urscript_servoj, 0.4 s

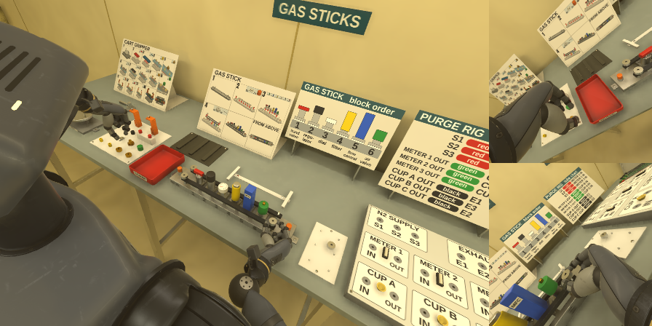R joints 4 53 -55 132 -52 -67 173, 458 -179 911, 81 56 -19, 57 -82 2, 9, tips 16 30 124, 16 62 126, 7 45 63, -10 44 56, -22 42 51. L joints 79 102 -69 133 78 -65 36, 400 390 1034, 0 0 -100, -100 -1 0, 8, tips 15 -30 124, 15 -64 125, 6 -43 74, -10 -40 66, -22 -39 59. Torso joints 677. Base. Camera 32 -277 1520, 67 34 -66, 52 -85 8
servoj([0.0744, 0.9252, -0.9670, 2.3001, -0.9006, -1.1684, 3.0146]) # right
rq_move(231) # right
set_thumb([0.016, 0.030, 0.124]) # right
set_index([0.016, 0.062, 0.126]) # right
set_middle([0.007, 0.045, 0.063]) # right
set_ring([-0.010, 0.044, 0.056]) # right
set_little([-0.022, 0.042, 0.051]) # right
servoj([1.3833, 1.7744, -1.2055, 2.3181, 1.3627, -1.1339, 0.6281]) # left
rq_move(233) # left
set_thumb([0.015, -0.030, 0.124]) # left
set_index([0.015, -0.064, 0.125]) # left
set_middle([0.006, -0.043, 0.074]) # left
set_ring([-0.010, -0.040, 0.066]) # left
set_little([-0.022, -0.039, 0.059]) # left
set_torso([0.677])
set_base([0.000, 0.000, 0.0000])

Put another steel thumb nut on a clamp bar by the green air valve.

servoj([0.0634, 0.9202, -0.9579, 2.2942, -0.9080, -1.1608, 3.0159]) # right
rq_move(255) # right
set_thumb([0.017, 0.045, 0.119]) # right
set_index([0.018, 0.046, 0.121]) # right
servoj([1.3832, 1.7747, -1.2061, 2.3185, 1.3618, -1.1329, 0.6284]) # left
set_index([0.015, -0.063, 0.125]) # left
set_middle([0.006, -0.043, 0.075]) # left
set_little([-0.021, -0.039, 0.059]) # left
